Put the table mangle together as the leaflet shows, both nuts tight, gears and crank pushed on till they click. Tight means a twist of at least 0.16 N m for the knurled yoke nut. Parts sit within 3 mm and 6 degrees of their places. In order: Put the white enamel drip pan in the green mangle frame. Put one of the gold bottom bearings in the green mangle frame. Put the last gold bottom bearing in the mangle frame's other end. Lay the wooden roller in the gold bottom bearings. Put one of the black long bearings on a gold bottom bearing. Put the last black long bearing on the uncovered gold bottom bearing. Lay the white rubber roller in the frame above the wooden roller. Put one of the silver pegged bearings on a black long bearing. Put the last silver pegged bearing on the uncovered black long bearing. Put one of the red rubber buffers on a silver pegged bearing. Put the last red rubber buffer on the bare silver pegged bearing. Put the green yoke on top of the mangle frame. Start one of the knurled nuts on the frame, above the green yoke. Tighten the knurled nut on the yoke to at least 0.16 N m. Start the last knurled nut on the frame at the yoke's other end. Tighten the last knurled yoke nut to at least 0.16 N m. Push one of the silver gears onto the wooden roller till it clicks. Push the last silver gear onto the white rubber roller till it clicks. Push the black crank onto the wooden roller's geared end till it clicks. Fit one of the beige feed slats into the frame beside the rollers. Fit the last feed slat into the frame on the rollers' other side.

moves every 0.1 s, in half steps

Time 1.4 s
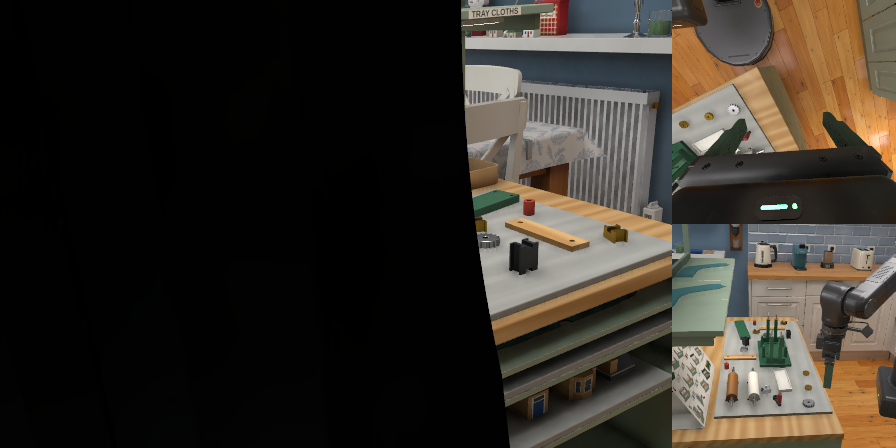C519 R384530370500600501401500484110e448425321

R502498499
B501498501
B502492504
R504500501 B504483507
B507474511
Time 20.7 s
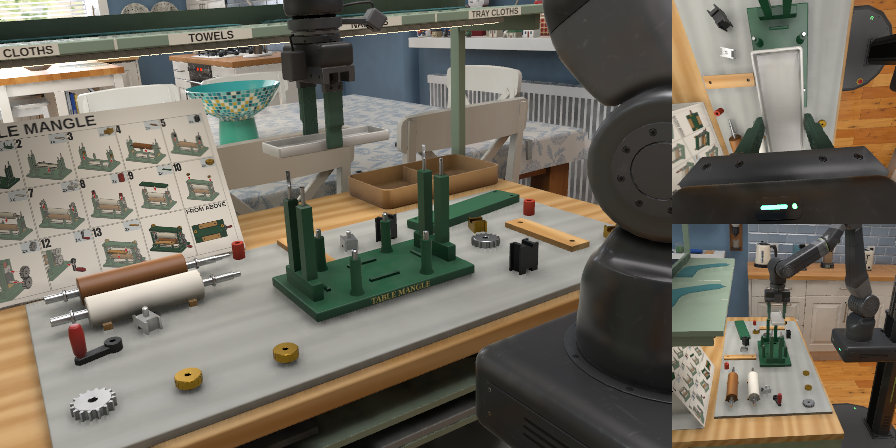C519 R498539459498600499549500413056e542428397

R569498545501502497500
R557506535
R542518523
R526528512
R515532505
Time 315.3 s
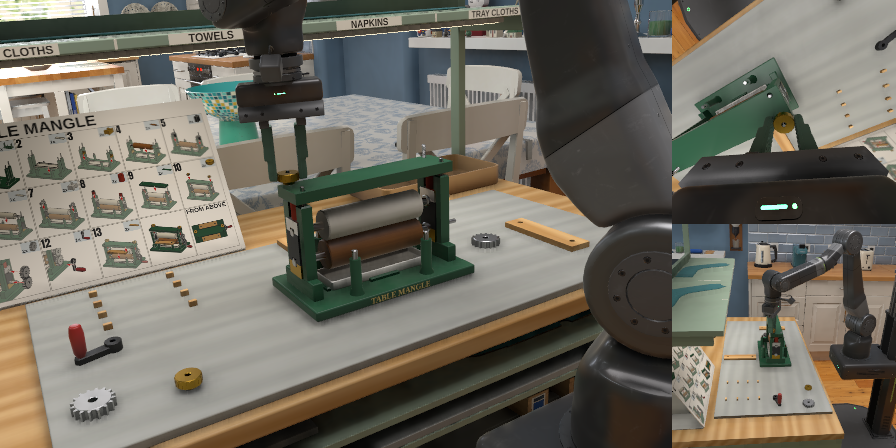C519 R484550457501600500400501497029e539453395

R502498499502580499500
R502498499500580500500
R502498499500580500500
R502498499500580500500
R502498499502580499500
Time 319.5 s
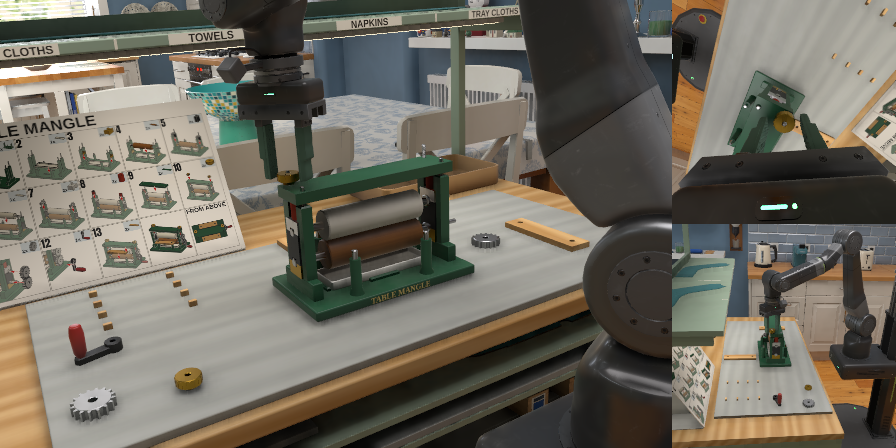C519 R484550457502600500410502543045e539453395

R502498499500440500500
R502498499500440500500
R502498499500438500500
R502500499500438500500
R501500497500438500500
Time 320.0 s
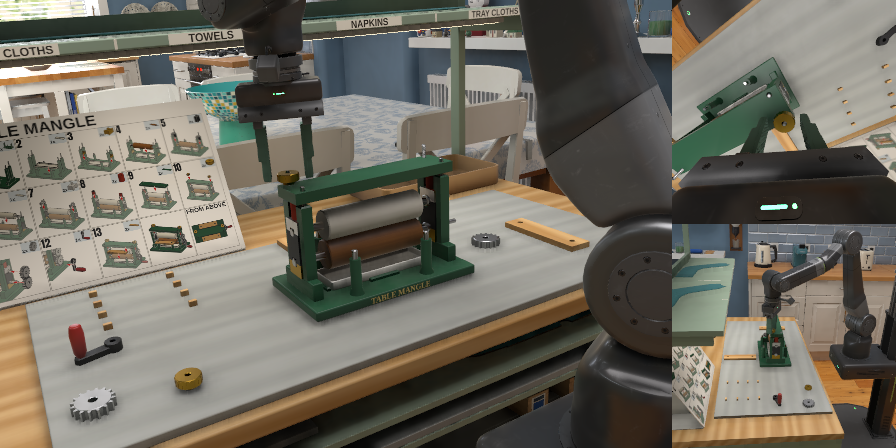C519 R484550457502600501401502487045e539453395

R501498497498438501500
R502498499498438501500
R502498499501438502500
R502498499501438502500
R504498499500438500500
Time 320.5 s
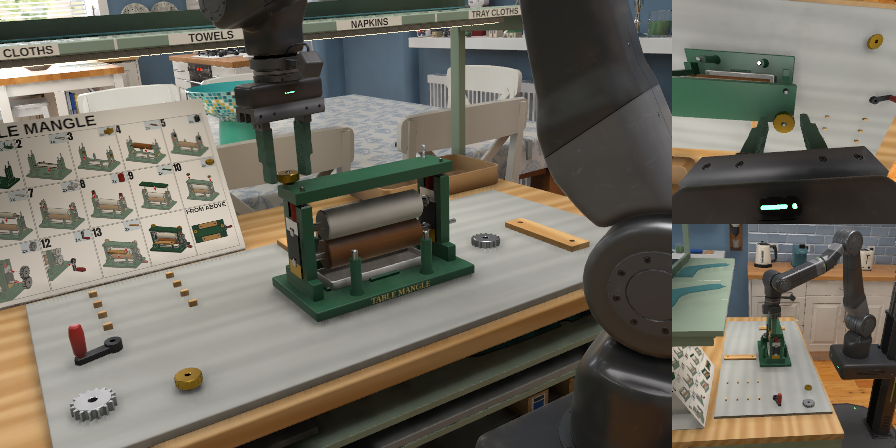C519 R484550457500600501424501435045e540453395

R502500499500438500500
R502500499500438500500
R502498499500438500500
R502498499500440500500
R501498497500440500500
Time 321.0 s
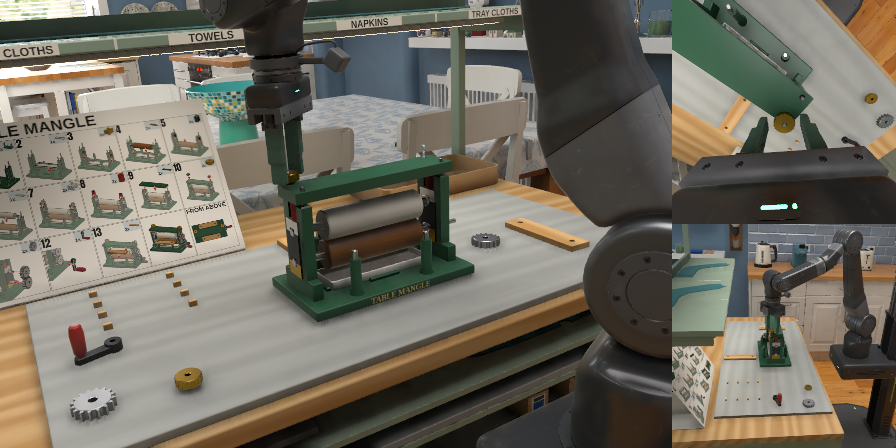C519 R484550458500600501473501404045e540453395

R501500497500450500500
R502500499500474500500
hold
hold
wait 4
R502498499500500500497
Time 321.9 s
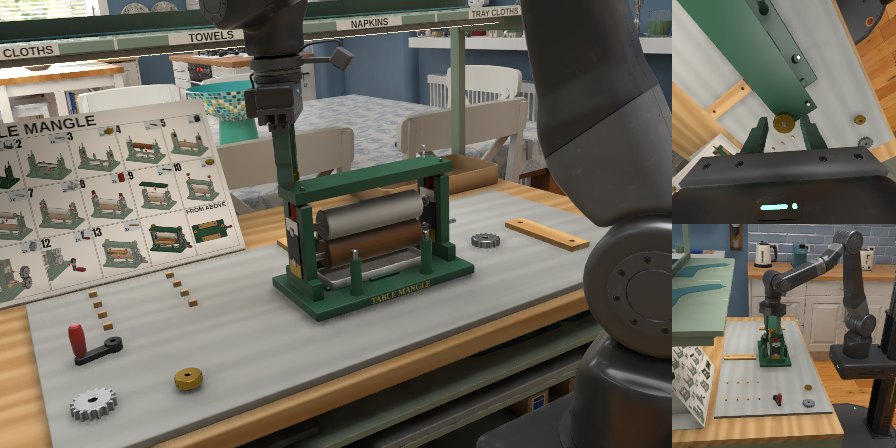C519 R484550458500600501495501400045e539453395

hold
hold
R502498499501500502497
R502498499501500502497
R502498499500500500497
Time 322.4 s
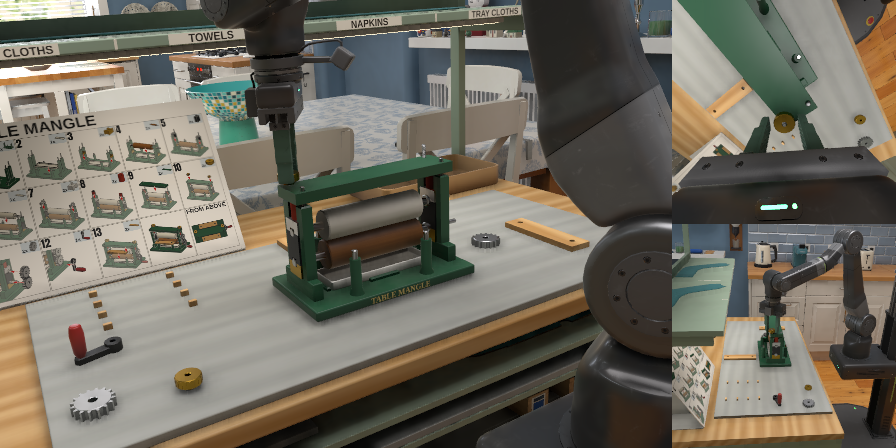C519 R484550458500600501495501400038e540453394

R502500499500500500497
R501500497500500500497
R501498497500500500497
R502498499500500500497
R502498499500500500497
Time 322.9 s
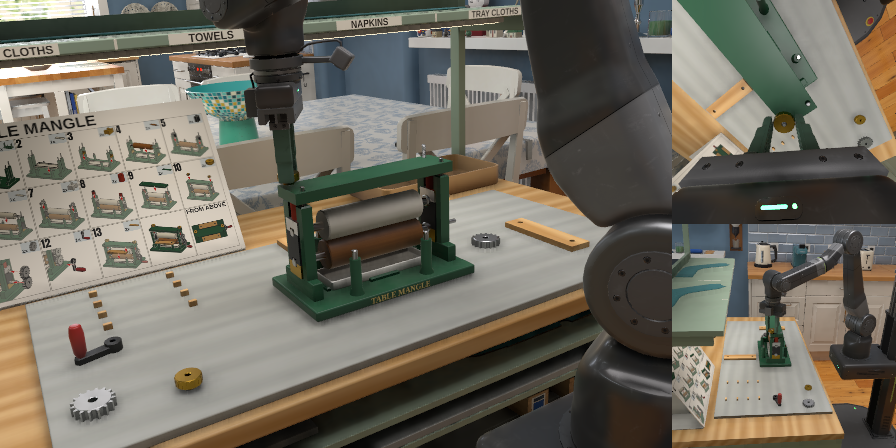C519 R484550458500600501495501400030e540453395

R502500499500500500497
R502500499500500500497
hold
R502500499500500500497
hold
hold
R502498499
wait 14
R502498499500514500500
R502498499500546500500
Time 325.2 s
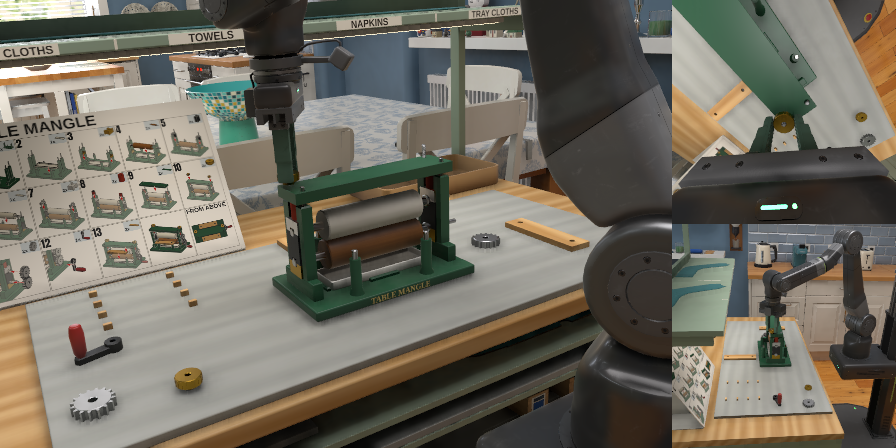C519 R484550458500600500487500401029e540453395

R502498499500570500500
R502498499500578500500
R502498499502580499500
R502498499502580499500
R502498499500580500500
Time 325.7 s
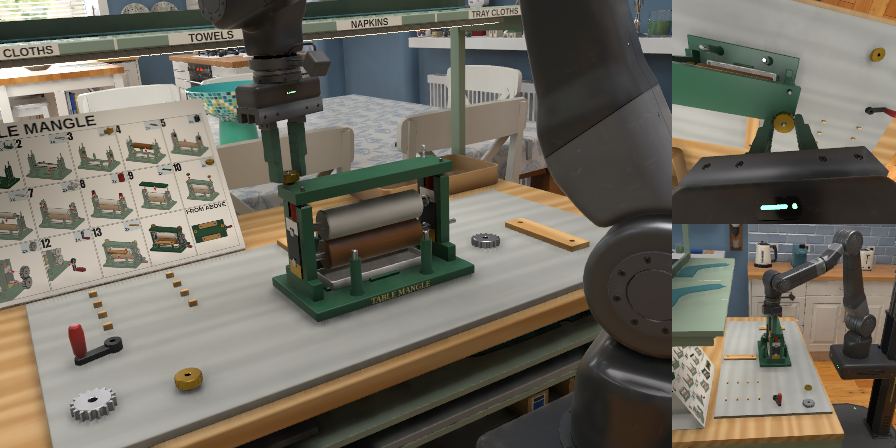C519 R484550457501600501424501435030e539453395

R502500499500580500500
R502500499500580500500
R502498499500580500497
R502498499500582500500
R502498499502582499500
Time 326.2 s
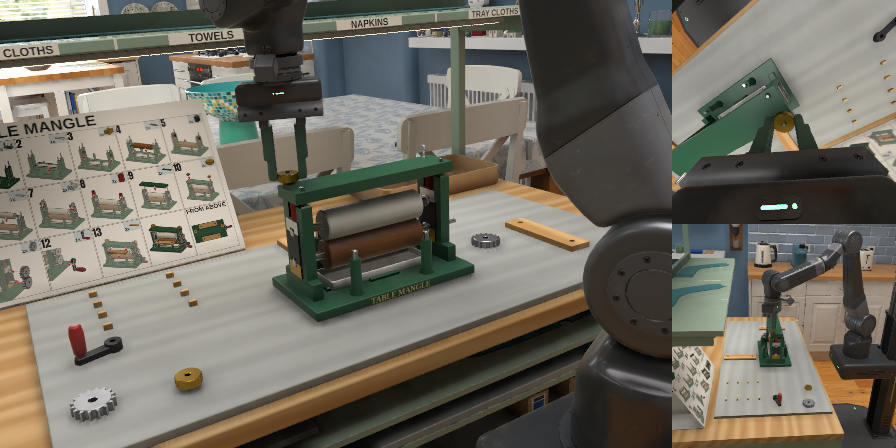C519 R484550457501600500400501505029e539453395

R502500499502570499500
R502500499500550500500
R501498497500534500500
R501498497499528498500
R502498499499528498500
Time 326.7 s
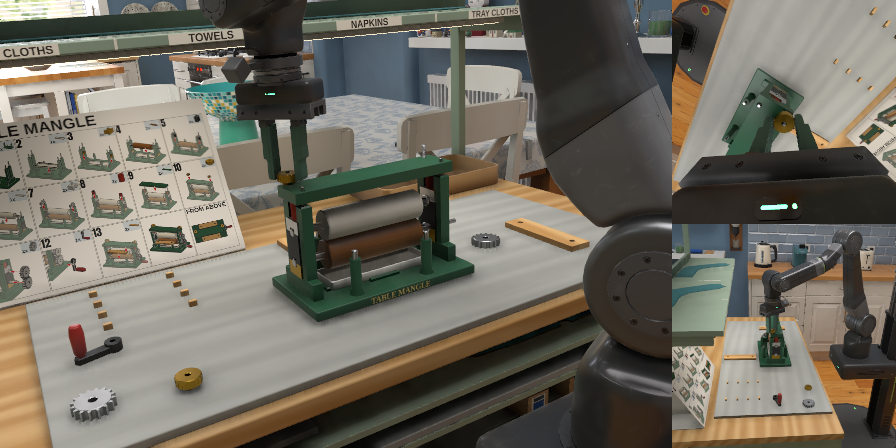C519 R484550457502600499410502543030e539453395

R502498499500528500500
R502498499500526500500
R502498499502526499500
R502500499502526499500
R501500497500536500500
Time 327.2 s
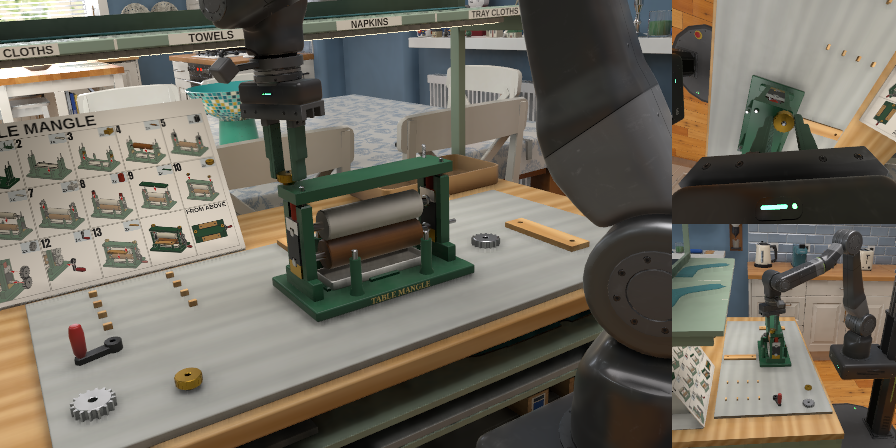C519 R484550457502600500423501564029e539453395

R501500497500558500500
R502498499500574500500
R502498499500570500500
R502498499500550500500
R502498499500534500500
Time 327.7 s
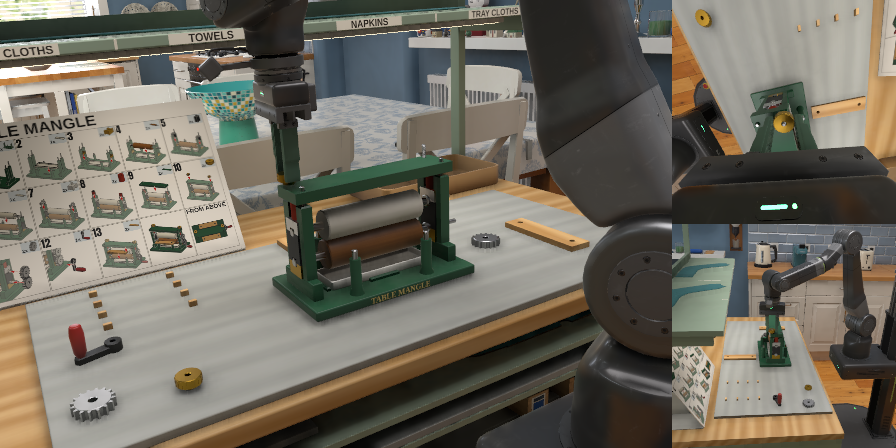C519 R484550457501600499468501595029e539453395

R504498499500528500500
R504498499500528500500
R502500499500528500500
R502500499500528500500
R502500499500528500500
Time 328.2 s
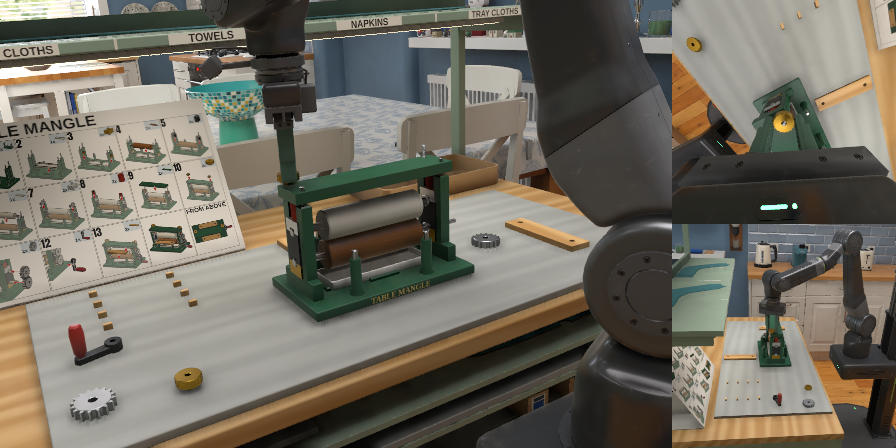C519 R484550457501600499492501600030e540453395

R502498499500528500500
R502498499500522500500
hold
hold
R502498499500500500516
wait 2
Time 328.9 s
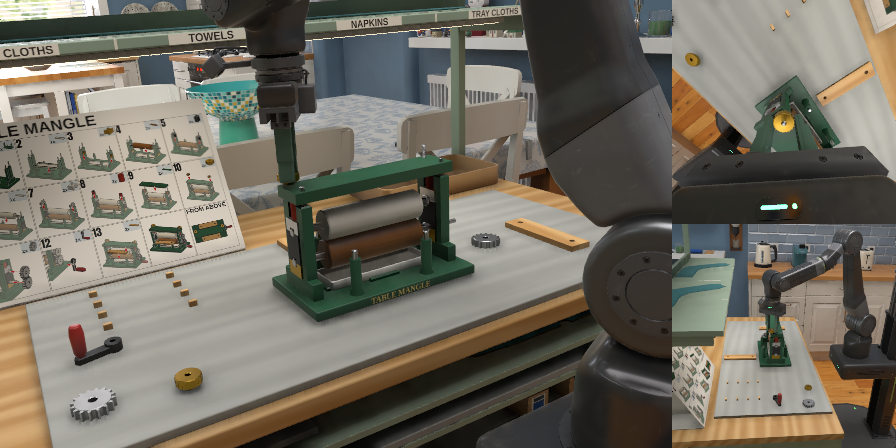C519 R484550457501600499504501600029e540453395

hold
hold
hold
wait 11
R502500499500488500500
R502500499500464500500
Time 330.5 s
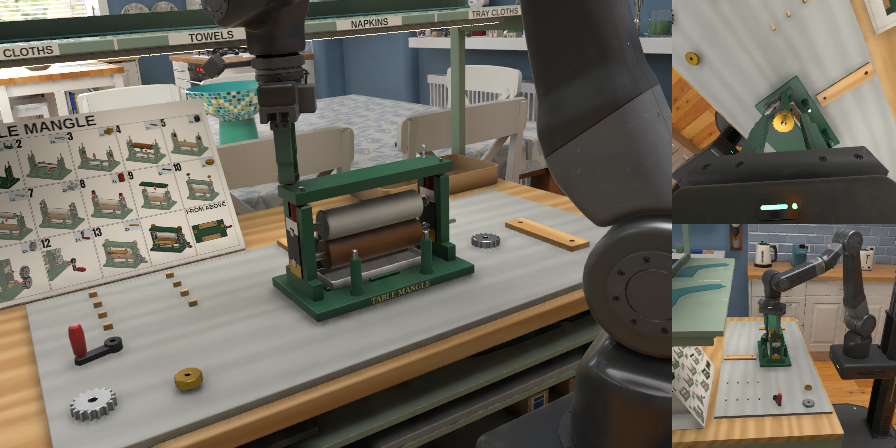C519 R484550457501600499501501600045e540453395

R501498497500446500500
R501498497500438500500
R502498499501438502500
R502498499499438503500
R502498499500438500500
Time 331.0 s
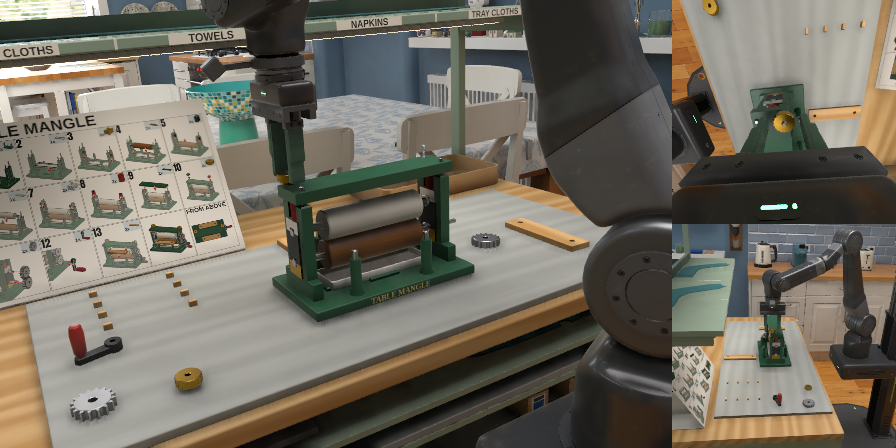C519 R484550457501600499449501586045e540453395

R500500500500438500500
R499500498500438500500
R502498499500438500500
R504498499500438500500
R504498499500438500500
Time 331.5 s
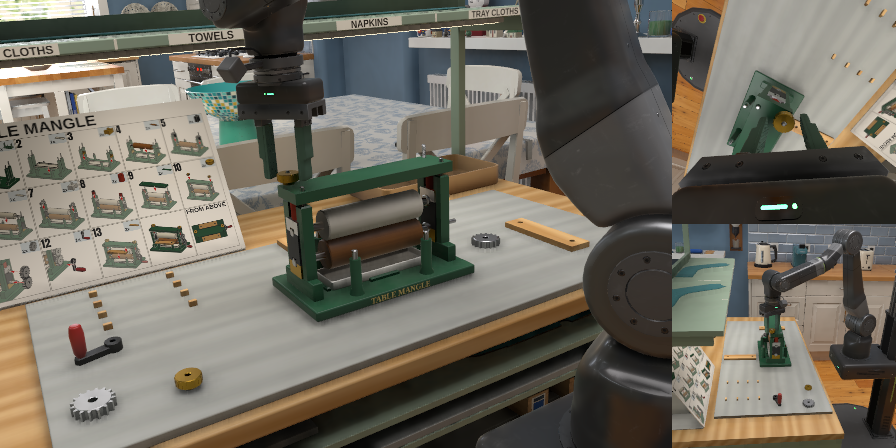C519 R484550457501600500410501543045e539453395

R501498497500440500500
R501498497500440500500
R502500499498438501500
R502500499498438501500
R500498500500438500500
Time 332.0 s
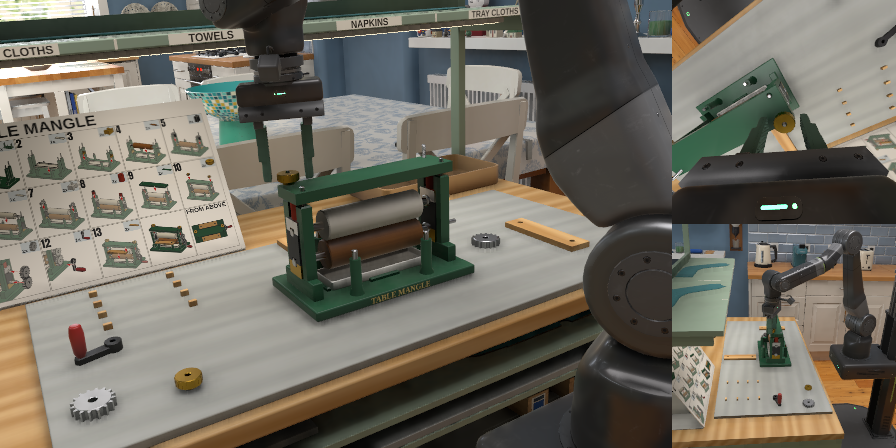C519 R484550457501600500401501487045e539453395

R502498499500438500500
R502498499500438500500
R502498499500438500500
R502498499501438502500
R502500499501438502500
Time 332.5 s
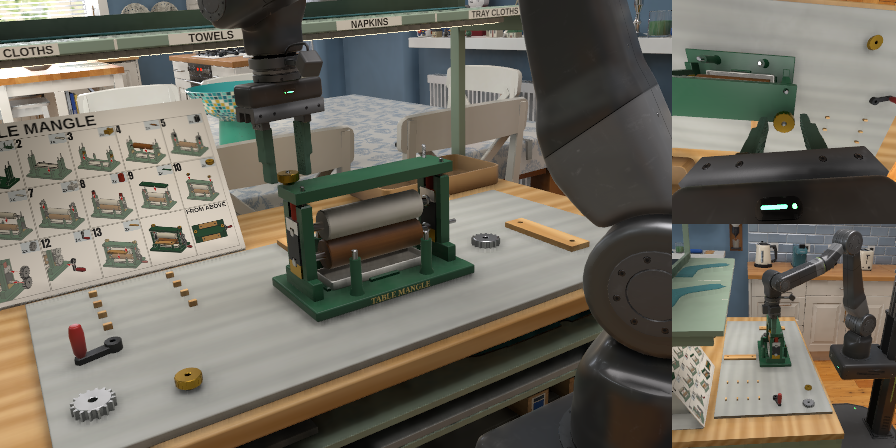C519 R484550457501600501425501434045e539453395

R502500499500438500500
R501498497500438500500
R501498497500438500500
R502498499500440500500
R502500499500440500500
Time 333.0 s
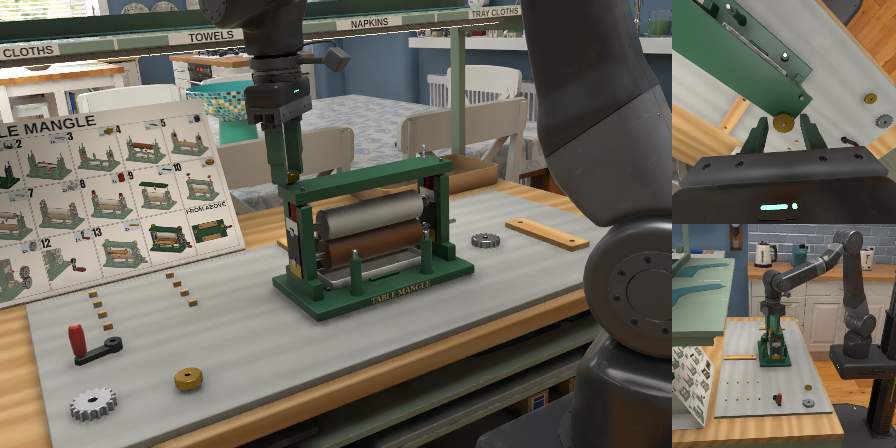C519 R484550457500600501473501404045e539453395

R502500499500450500500
R502498499500474500500
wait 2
R502500499500500500500
hold
R502498499
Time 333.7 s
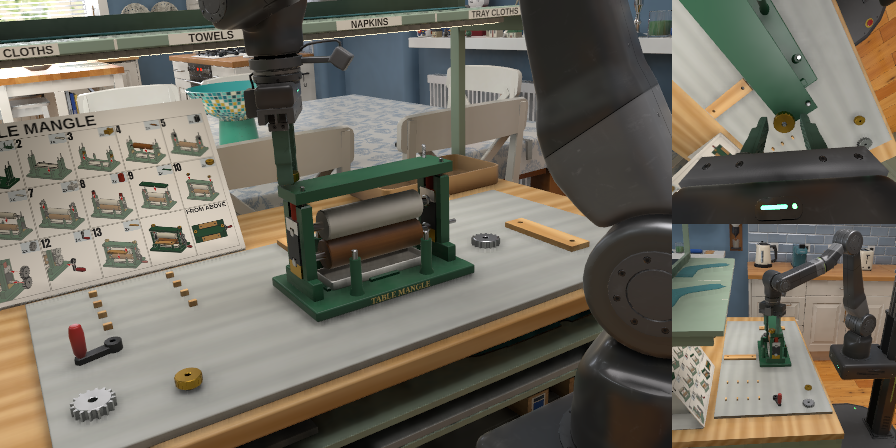C519 R484550458500600500496500400045e539453395

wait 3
R502498499500500500497
hold
hold
R502500499500500500497
hold
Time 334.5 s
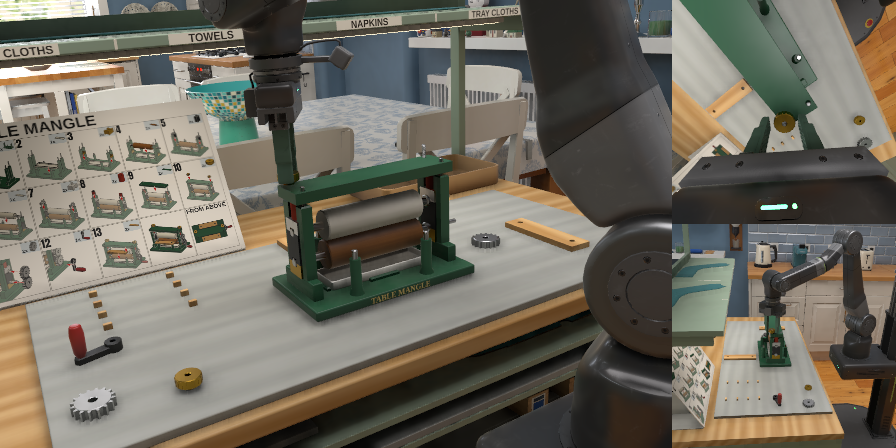C519 R484550458500600500496500400040e539453395

R502498499500500500497
hold
R502498499501500502497
hold
R503500497500500500497
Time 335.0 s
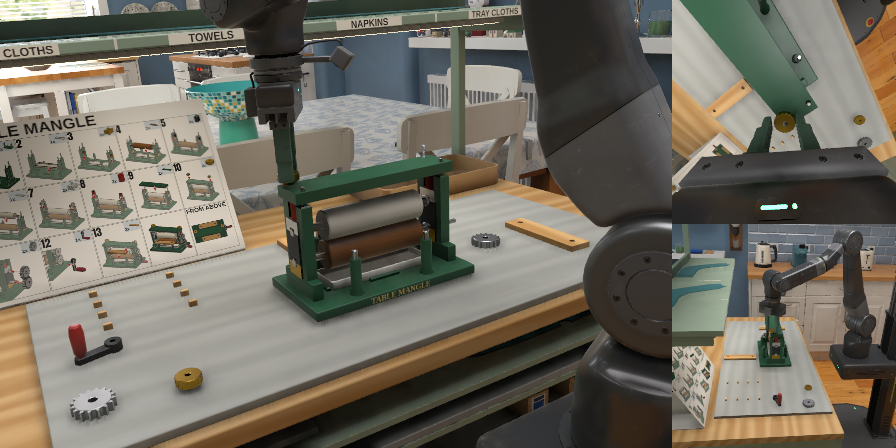C519 R484550458500600500496500400031e540453395

R501500497
R502500499500500500497
R502498499
R502498499500500500497
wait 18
R502498499500516500500
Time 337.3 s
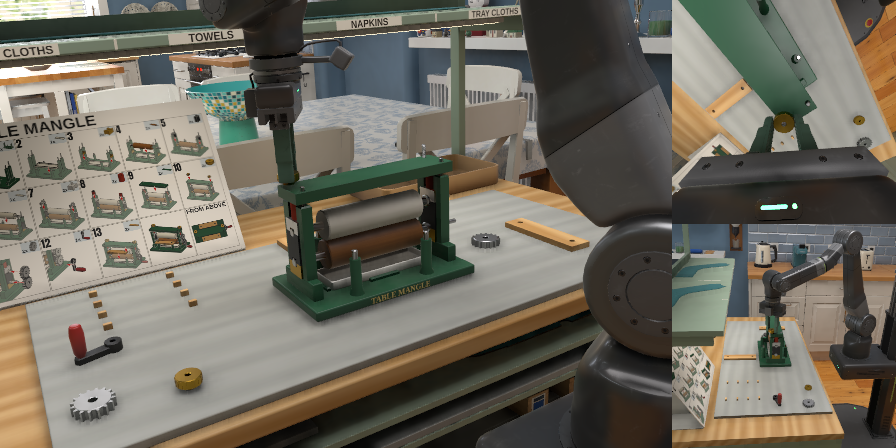C519 R484550458500600500496500400029e539453395

R502498499500546500500
R502498499500570500500
R503498501502580499497
R502498499502580499500
R502498499500580500500
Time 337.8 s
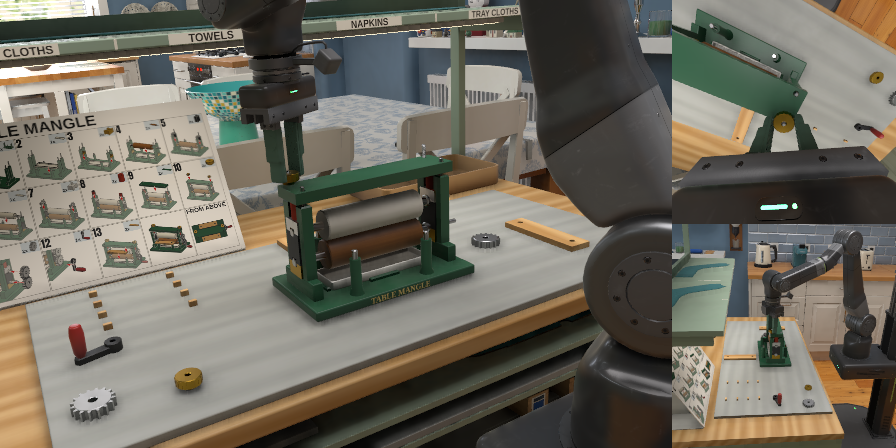C519 R484550458501600501440501420029e539453395

R502500499500570500500
R502500499500550500500
R502498499502534499500
R502498499502528499500
R502498499500528500500
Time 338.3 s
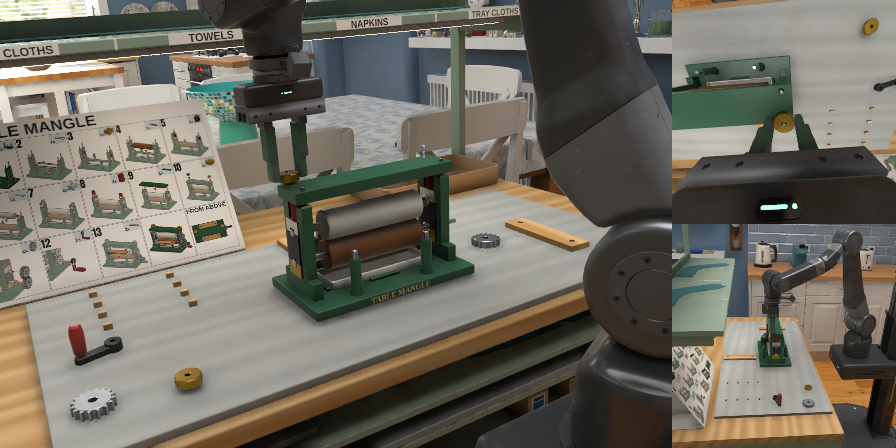C519 R484550457501600500412501453030e539453395

R502498499500528500500
R502498499500526500500
R502498499500526500500
R502498499500528500500
R502498499502538499500
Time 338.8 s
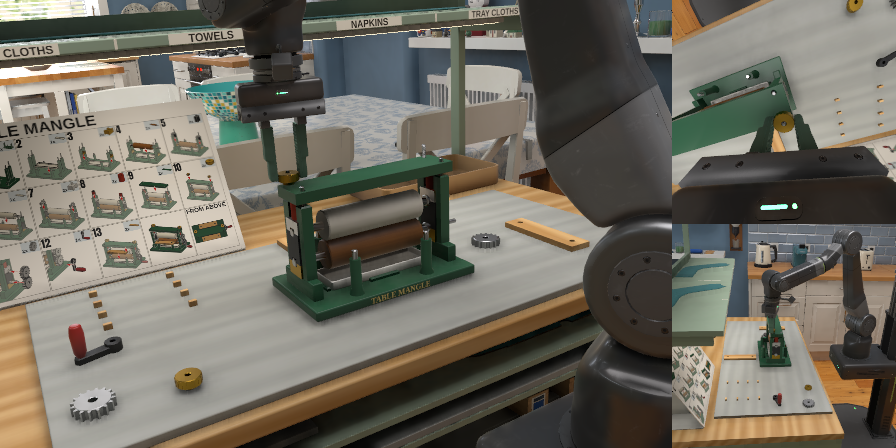C519 R484550458501600500403501477029e539453395

R502498499502558499500
R502500499502574499500
R502498499500476500500
hold
hold
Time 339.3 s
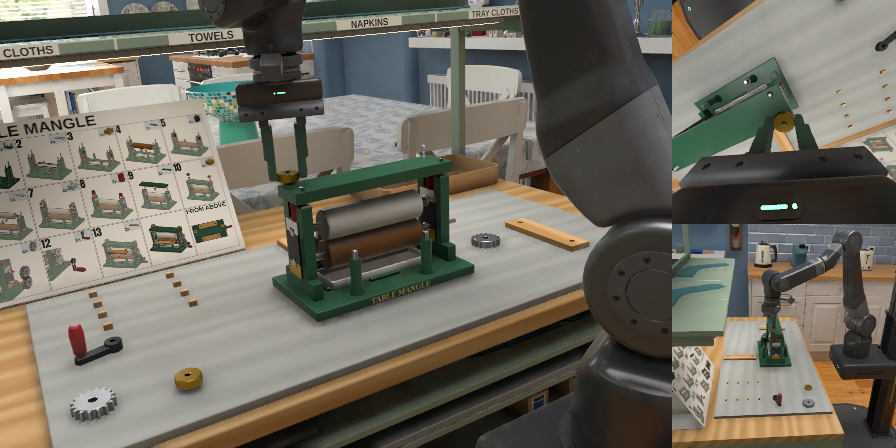C519 R484550457501600500401501487030e539453395

hold
hold
R502498499500500500516
hold
hold
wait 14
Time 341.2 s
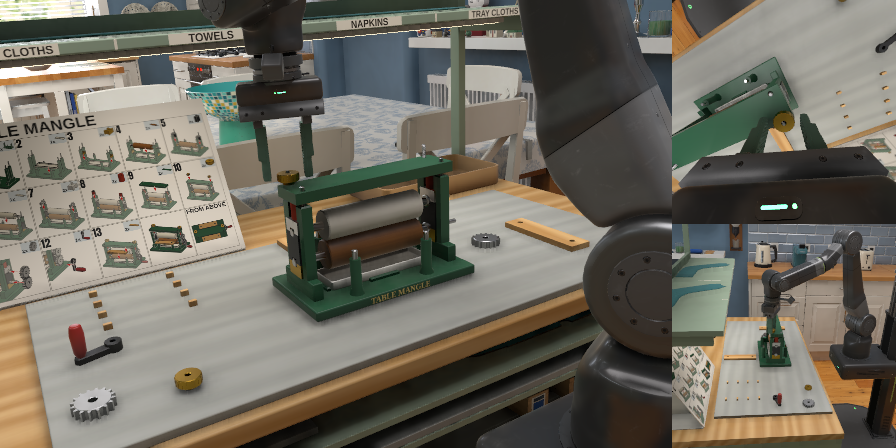C519 R484550458501600500401501487045e539453395

R502500499500488500500
R502500499500464500500
R502498499500446500500
R503498497500438500500
R503498497501438502500
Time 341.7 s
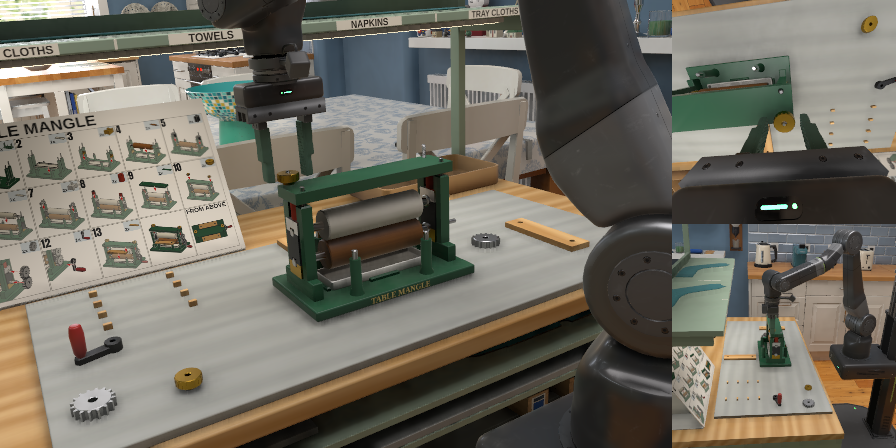C519 R484550457501600500414501448045e539453395

R502498499501438502500
R502498499500438500500
R502500499500438500500
R502500499500438500500
R502498499500450500500
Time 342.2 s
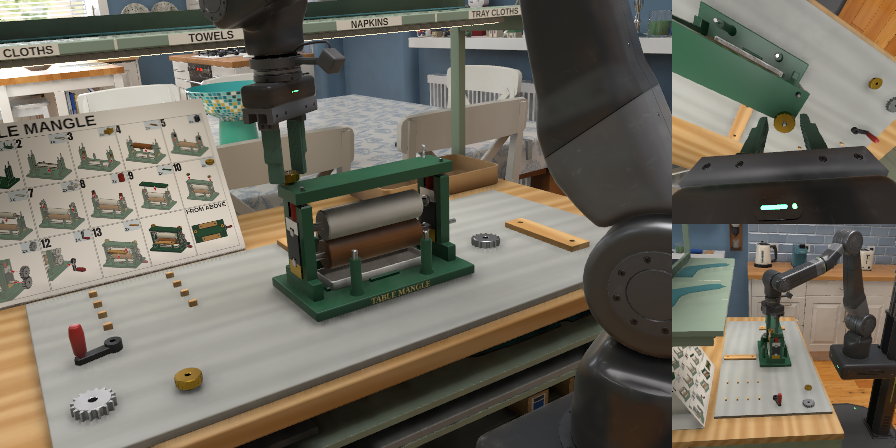C519 R484550458500600501456501410045e539453395

R502498499500474500500
hold
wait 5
R501498497500500500497
hold
hold
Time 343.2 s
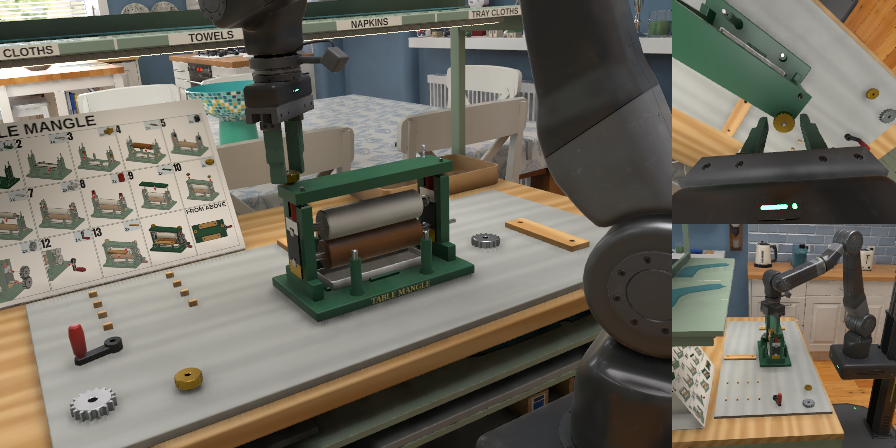C519 R484550458500600501462501407045e539453395

hold
R502500499500500500497
R502500499500500500497
R502498499500500500497
R504498499500500500497
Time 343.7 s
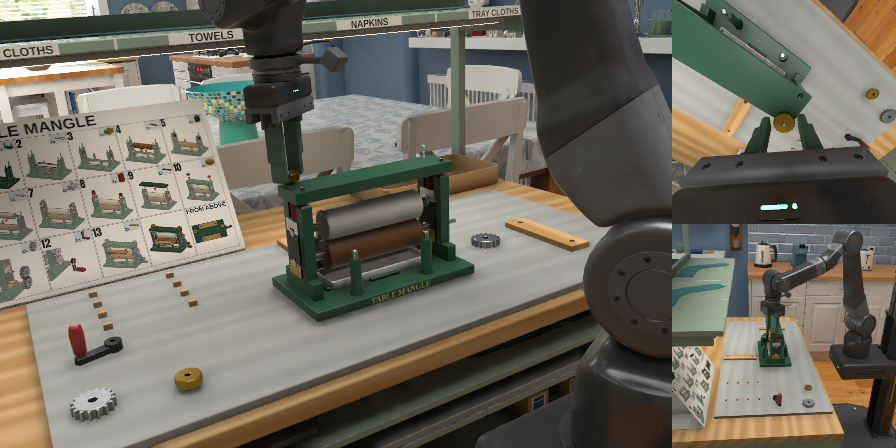C519 R484550458501600501462501407036e539453395

R502498499500500500497
R502500499500500500497
R502500499500500500497
R502498499500500500497
R502498499500500500497
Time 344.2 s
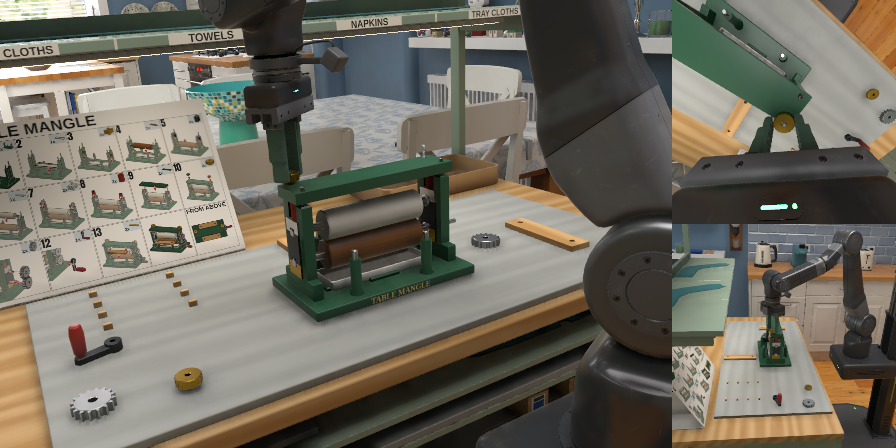C519 R484550457501600500462501407030e539453395

R502498499500500500497
hold
R502498499500500500497
hold
hold
hold
hold
hold
R502498499501500502497
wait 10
R502498499500504500500
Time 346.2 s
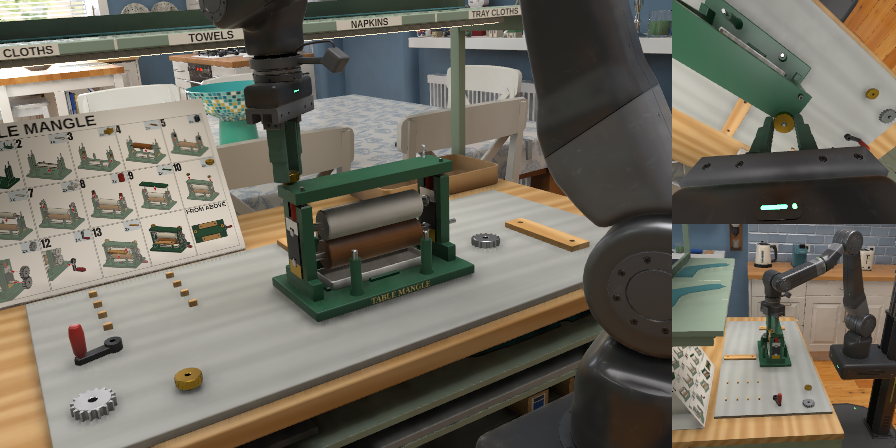C519 R484550457500600500462501408029e539453395

R502498499500514500500
R502498499500520500500
R502498499500520500500
R502498499500514500500
R502498499500510500500
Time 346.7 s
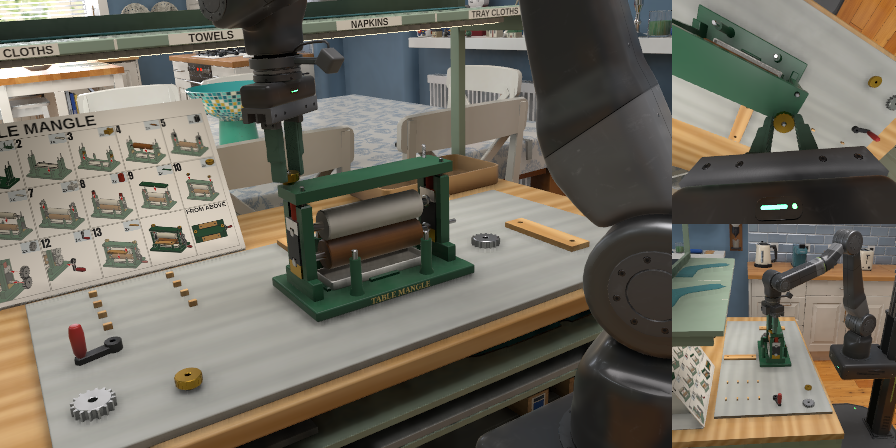C519 R484550457501600500449500414029e539453395

R502498499500508500500
R502498499500508500500
R502498499500508500500
R502498499500508500500
R502498499500508500500
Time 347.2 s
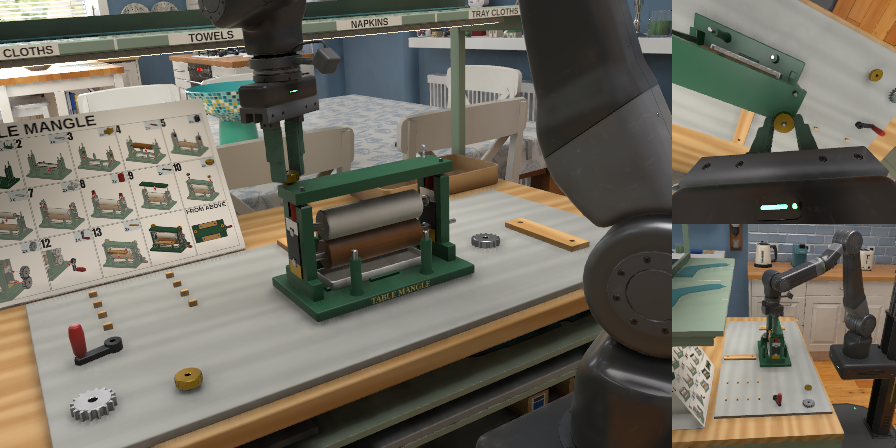C519 R484550457501600500444500417029e539453395

R502498499502508499500
R502498499502510499497
R502498499500516500500
R502498499500520500500
R502498499501522502497
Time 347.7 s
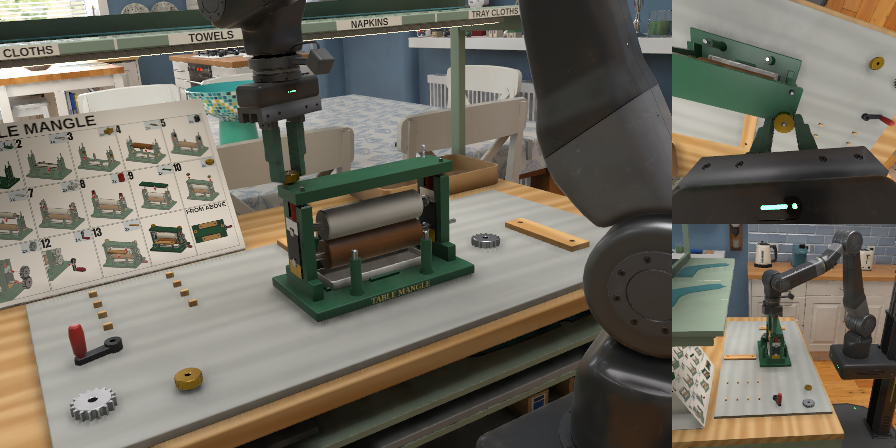C519 R484550457501600500433501426029e539453395

R502498499501522502500
R502500499500522500500
R502500499500520500500
R502500499500514500500
R502498499500510500500
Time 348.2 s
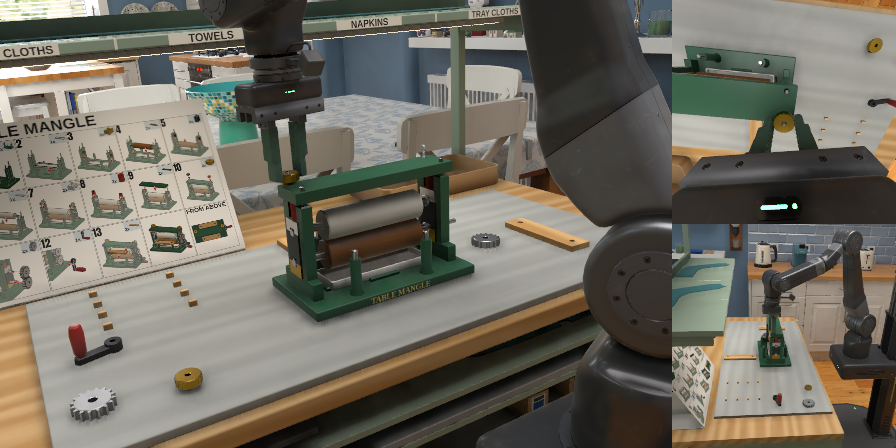C519 R484550457501600500422501437029e539453395

R502498499500510500500
R502498499500508500500
R502498499502508499500
R502498499502508499500
R502498499500508500500
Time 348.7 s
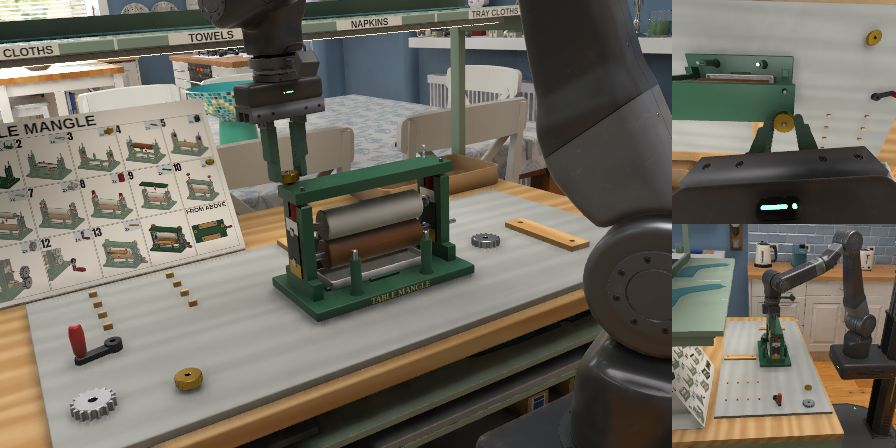C519 R484550457501600500418501443029e539453395

R502498499500508500500
R502498499500498500500
hold
hold
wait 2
R502498499500500500516
